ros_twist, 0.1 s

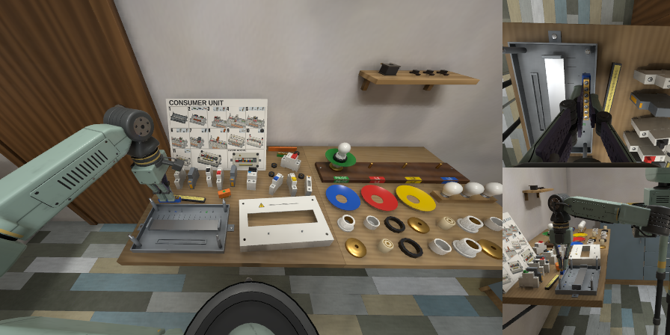R 578 267 95, 0 0 -100, 100 1 0, 7. Base. Head 0 42. Camera 239 0 517, 74 0 -67, 0 -100 0

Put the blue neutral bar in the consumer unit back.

twist: {linear: {x: 0.000, y: 0.000, z: 0.000}, angular: {x: 0.00, y: 0.00, z: 0.00}}
gripper: {position: 0.000}
cmd_vel: {linear: {x: 0.000, y: 0.000}, angular: {z: 0.00}}
head: {pan: 0.00, tilt: 0.00}
